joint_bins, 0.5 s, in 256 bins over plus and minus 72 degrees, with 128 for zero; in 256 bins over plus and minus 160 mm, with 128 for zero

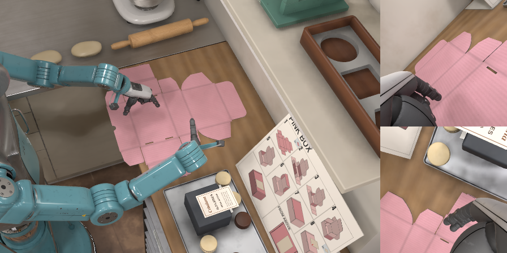R joints 54 4 -2 72 41 -103 124, 616 -117 1072, 33 91 -26, -9 -24 -97, 96, tips 15 -12 123, 21 106 124, 4 106 125. L joints 39 15 -38 103 11 -91 38, 525 107 971, 1 0 -100, -100 5 -1, 71, tips 16 12 123, 16 -105 124, 6 -43 77. Torso joints 380. Base. Camera 242 -851 2353, 25 50 -83, 93 -37 6

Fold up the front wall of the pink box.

128 128 128 128 128 128 128 255 128 128 128 128 128 128 128 128 128 128 128 128 128 128 128 128 255 128 128 128 131 127 128 127 79 158 128 128 128 128
